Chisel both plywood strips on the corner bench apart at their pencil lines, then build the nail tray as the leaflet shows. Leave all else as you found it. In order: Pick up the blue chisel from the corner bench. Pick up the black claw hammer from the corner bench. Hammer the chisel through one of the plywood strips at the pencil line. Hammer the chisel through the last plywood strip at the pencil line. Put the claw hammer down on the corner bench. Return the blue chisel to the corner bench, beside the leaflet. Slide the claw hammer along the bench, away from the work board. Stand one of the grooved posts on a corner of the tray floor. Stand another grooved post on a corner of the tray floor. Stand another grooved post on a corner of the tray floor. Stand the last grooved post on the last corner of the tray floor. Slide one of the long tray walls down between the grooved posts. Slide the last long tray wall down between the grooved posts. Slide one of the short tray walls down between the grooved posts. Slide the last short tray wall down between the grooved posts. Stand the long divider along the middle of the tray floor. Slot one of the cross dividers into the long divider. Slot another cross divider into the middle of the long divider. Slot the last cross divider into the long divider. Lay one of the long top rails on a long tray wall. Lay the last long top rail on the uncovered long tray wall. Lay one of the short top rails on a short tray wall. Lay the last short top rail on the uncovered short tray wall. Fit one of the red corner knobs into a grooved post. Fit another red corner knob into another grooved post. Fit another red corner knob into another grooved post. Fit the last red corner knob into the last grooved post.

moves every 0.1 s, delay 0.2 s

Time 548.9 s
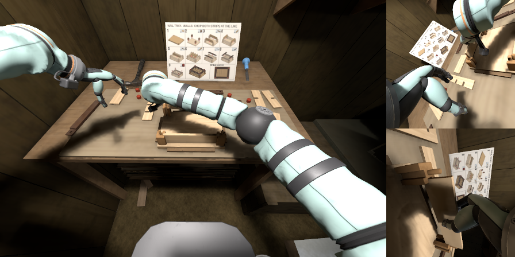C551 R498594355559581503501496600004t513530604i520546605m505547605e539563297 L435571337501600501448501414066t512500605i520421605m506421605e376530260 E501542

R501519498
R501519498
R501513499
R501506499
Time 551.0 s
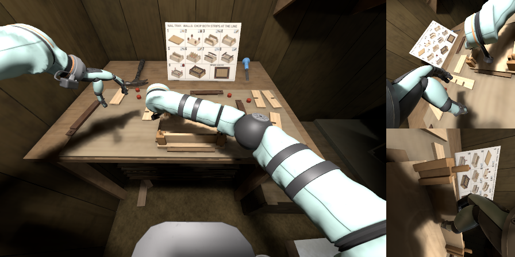C551 R497604356558581503501495600013t512526605i520551606m505551606e538567296 L435571337501600501448501414066t512500605i520421605m506421605e376530260 E501542

Rt500499500
hold
hold
hold
hold
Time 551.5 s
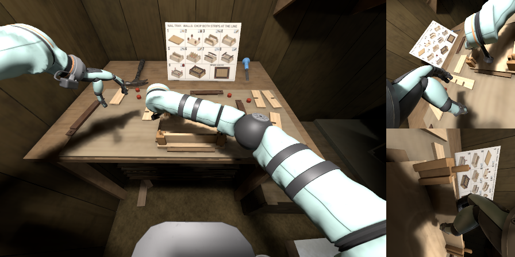C551 R497604356558581503501495600022t513522605i520556606m505557606e539567296 L435571337501600501448501414066t512500605i520421605m506421605e376530260 E501542

R501497498
R501493498
R501486498
R502476498
R504469498500500501500
R510468496499498502500
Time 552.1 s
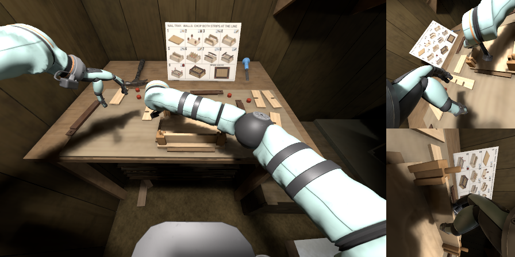C551 R497598355558581503501495600022t513522605i520556606m505557606e539565296 L435571337501600501448501414066t512500605i520421605m506421605e376530260 E501542

R519471494498496504500e528486509
R532478490497494507500e549489510
R543483486496492510500
R549485485495491512500
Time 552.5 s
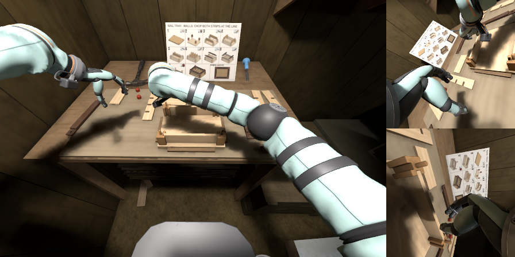C551 R505587353552585505495497600022t513522605i520556606m505557606e553561300 L435571337501600501448501414066t512500605i520421605m506421605e377530260 E501542

R551486485495490512500
R552487484495490512500
R551487484495490512500
R551487485495490511500
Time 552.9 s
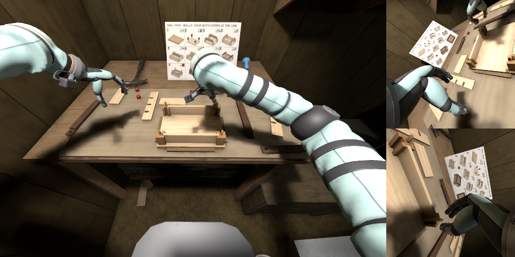C551 R525581347534594507480500598022t513522605i520556606m505557606e581564296 L435571337501600501448501414066t512500605i520421605m506421605e376530260 E501542

R551487485495490512500e548511471
R551488485495490512500e544513468
R551488486495490512500e539510468
R548489487495491511500e533508469
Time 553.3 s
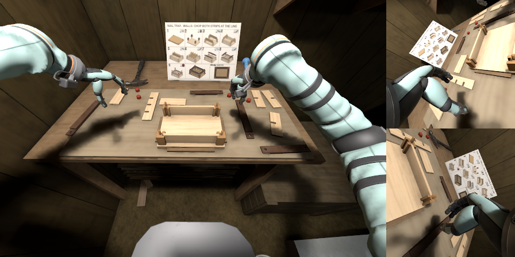C551 R547576340516599505464501593022t513522605i520556606m505557606e604569283 L435572337501600501448501414066t512500605i520421605m506421605e376531260 E501542

R541490489496492510500e525505473
R530493491497494507500e516503481 L500499499
R517495494498496504500e508502490
R507497498
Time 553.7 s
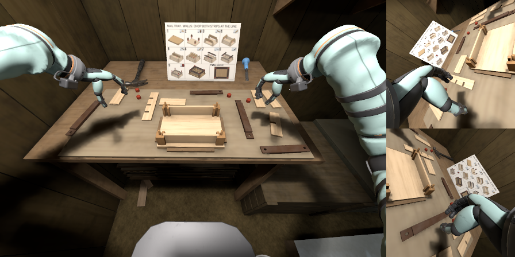C551 R564572335500600501452500588022t513522605i520556606m505557606e615571272 L435572337500600501448501414066t512500605i520421605m506421605e375531260 E501542

hold
R500499499
hold
hold
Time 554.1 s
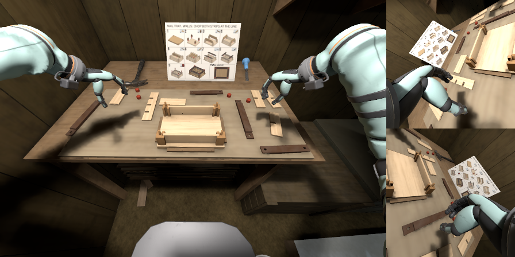C551 R565572335500600500452500587022t513522605i520556606m505557606e616571270 L435572337500600501448501414066t512500605i520421605m506421605e376531260 E501542

hold
hold
R499499499
R499499500
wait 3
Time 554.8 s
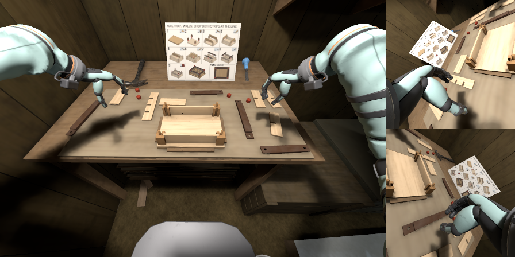C551 R565572335500600500452500587022t513522605i520556606m505557606e616571271 L435572337500600501448501414066t512500605i520421605m506421605e376531260 E501542

B507499500
B520497500
R500501503 B533495500
B543494500
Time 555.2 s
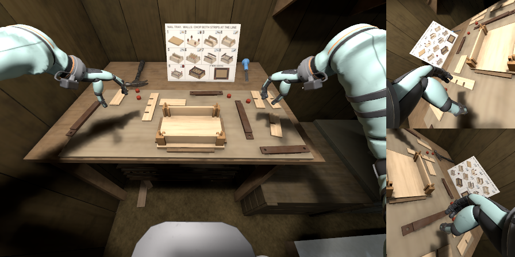C550 R565572336500600501452499587022t513522605i520556606m505557606e616572274 L435571338501600502448502414066t512500605i520421605m506421605e376531264 E501542

B548493500
B546493500
R501497496500500500500 B537495500
R500494491 B524497500
